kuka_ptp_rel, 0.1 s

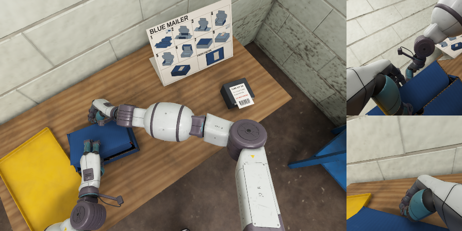R joints 88 33 -83 87 50 -30 79, 839 55 58, -1 67 -75, 100 2 0, 0, tips 21 55 152, 30 66 155, 6 62 153. L joints 57 44 -60 130 -13 -66 66, 660 62 128, 57 -8 -82, -80 18 -58, 53, tips 21 -21 153, 30 -94 155, 5 -94 154. Torso joints 467. Base. Camera 406 -161 978, 30 -13 -94, -41 -91 0

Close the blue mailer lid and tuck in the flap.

L: GRIP(48.4)
